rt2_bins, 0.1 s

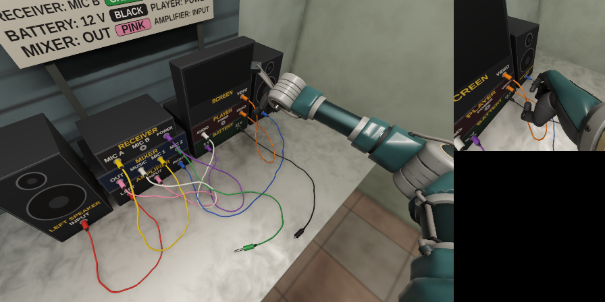R 716 -148 217, 32 41 -85, 80 -60 1, 13, tips 17 27 106, 18 67 107, 6 43 73, -10 40 65, -21 40 57. Base. Camera 133 -8 651, 67 -3 -74, -5 -100 0

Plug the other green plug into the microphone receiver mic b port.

0 107 130 121 127 126 138 220 128 128 128 128 128 128 128 128 128 128 128 128 128 128 128 128 128 128
